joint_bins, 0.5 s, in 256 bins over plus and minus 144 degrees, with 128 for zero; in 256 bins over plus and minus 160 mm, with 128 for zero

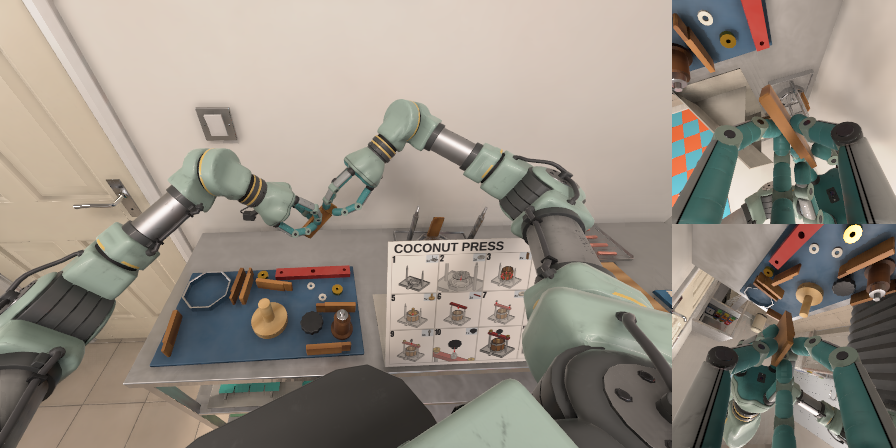R joints 79 55 -65 89 -89 94 12, 527 -215 283, 2 71 -70, -99 9 6, 18, tips 0 -16 147, 15 9 147, -15 9 147. L joints 74 7 -63 81 -116 83 42, 526 -167 249, -2 -71 -71, 100 -3 0, 7, tips 0 16 146, 7 -6 144, -6 -7 144. Torso joints 439. Base. Head -24 41. Camera 104 -37 632, 68 -30 -67, -41 -91 0

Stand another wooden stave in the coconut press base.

128 128 128 128 128 128 128 0 128 129 128 122 124 128 129 127 128 128 128 128 128 128 128 128 0 128 128 128 128 128 128 128 128 128 128 128 128 128 128 128
